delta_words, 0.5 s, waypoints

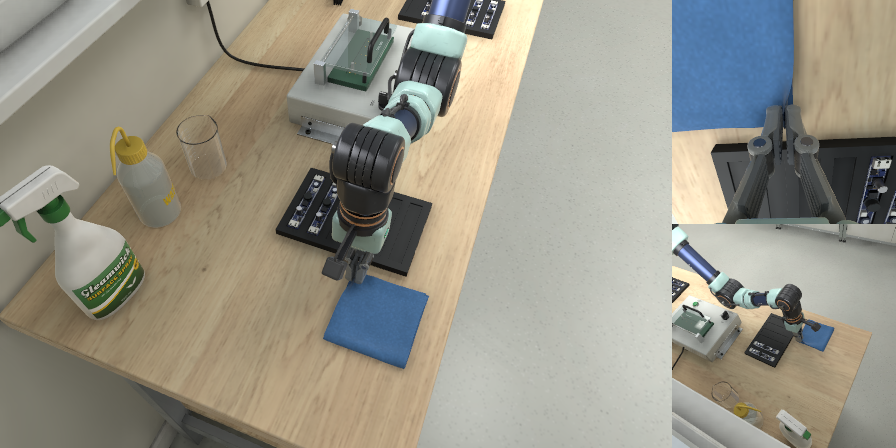R 25 677 401, -4 99 -9, -93 -1 38, 2. Base. Camera 703, -1 81 59, 100 1 0

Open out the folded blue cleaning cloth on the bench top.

R right 3 near 1 tipaway 0 close 2 B500500500
